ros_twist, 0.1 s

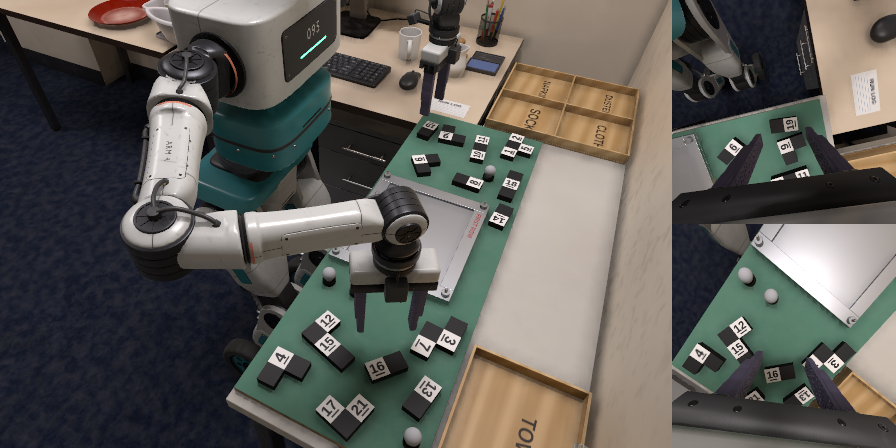R 456 -325 83, 0 0 -100, 87 49 0, 77. L 310 324 108, 0 0 -100, 10 100 0, 79. Base. Camera 586 -760 788, -32 62 -72, 89 45 -1

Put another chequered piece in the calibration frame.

right_twist: {linear: {x: 0.045, y: -0.095, z: -0.029}, angular: {x: 0.02, y: 0.01, z: 0.69}}
right_gripper: {position: 0.077}
left_twist: {linear: {x: 0.000, y: 0.000, z: 0.000}, angular: {x: 0.00, y: 0.00, z: 0.00}}
left_gripper: {position: 0.079}
cmd_vel: {linear: {x: 0.000, y: 0.000}, angular: {z: 0.00}}
